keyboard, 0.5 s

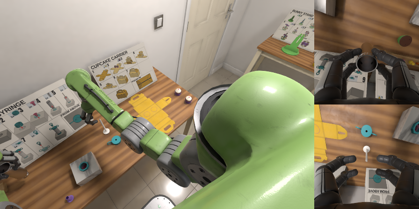R -292 635 417, 0 100 0, -62 0 -79, 42, tips 18 -29 131, 18 29 130, -18 29 131, -18 -29 131. L -606 644 166, -1 100 0, -59 0 -81, 21, tips 20 18 145, 18 -19 145, -18 -18 145, -18 19 145. Base. Camera 820, 0 79 62, 100 0 0

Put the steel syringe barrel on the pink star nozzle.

L> d73 r22 w11 q40 x15 thumb 0 -1 -1 index 0 2 -2 middle 0 1 -1 ring 0 -1 -1
